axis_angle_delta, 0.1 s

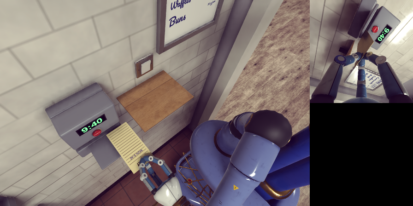R 184 426 17, 100 0 0, 0 0 100, 0, tips 0 -7 146, 5 4 146, -6 4 145. Camera 37 509 600, 43 -36 -83, -63 -78 1

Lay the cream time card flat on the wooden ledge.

position: 0.1 -2.5 0.0; rotation: 0.11 0.37 -0.92 0.4; gripper: 1.6; thumb: 0.0 1.9 -1.2; index: -2.1 -1.3 -1.7; middle: 2.2 -1.3 -1.7
